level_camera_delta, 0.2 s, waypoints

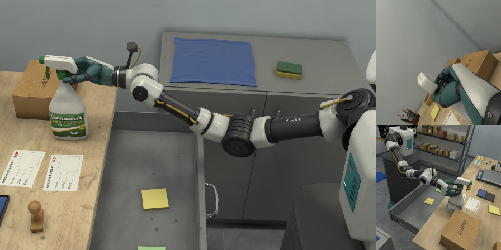R -295 788 1130, -84 1 -55, -55 0 84, 26, tips 14 25 124, 21 66 125, 3 65 125, -12 66 122, -28 63 109. Camera 1154, 4 64 77, 100 -6 0

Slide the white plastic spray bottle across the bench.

R501488500500500501485t504529490i500483495m501493498r500496499l500499500
